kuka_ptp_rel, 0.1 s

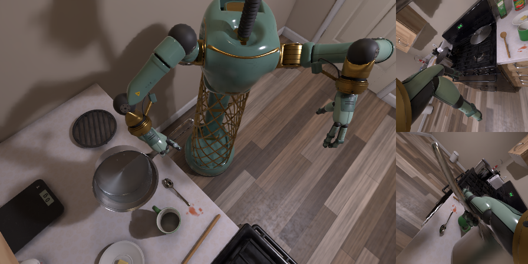R joints 146 -2 -42 97 -115 70 73, 406 -257 216, -7 2 -100, 74 67 -4, 0, tips 51 84 64, 18 33 60, 4 33 59. L joints 144 52 82 102 101 92 -130, 386 190 354, 0 0 -100, -100 0 0, 81, tips 13 10 103, 18 -89 104, 3 -89 105. Torso joints 779. Camera 662 -174 875, -44 4 -90, 0 100 5

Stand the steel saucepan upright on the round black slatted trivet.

R: PTP_REL {A1 -0.26, A2 -1.74, A3 0.54, A4 0.08, A5 0.01, A6 -0.26, A7 0.99}
